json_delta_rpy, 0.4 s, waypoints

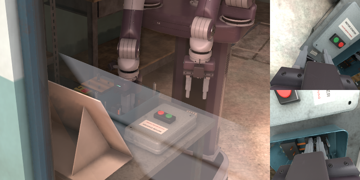R 505 -42 48, -1 0 -100, 98 -20 -1, 12. L 458 183 145, 0 0 -100, 32 -95 0, 43. Base. Camera 1707 577 827, -79 -39 -46, -45 89 2

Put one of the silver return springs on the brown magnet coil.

{"right": {"position": {"x": 0.4, "y": 0.5, "z": -0.1}, "rotation": {"roll": 0.0, "pitch": -0.1, "yaw": -0.4}, "grip": 0.28}, "left": {"position": {"x": 0.4, "y": -0.3, "z": 0.0}, "rotation": {"roll": 0.0, "pitch": -0.1, "yaw": -0.5}}, "base": {"forward": 0.8, "left": 0.4, "turn_left": 0.0}}
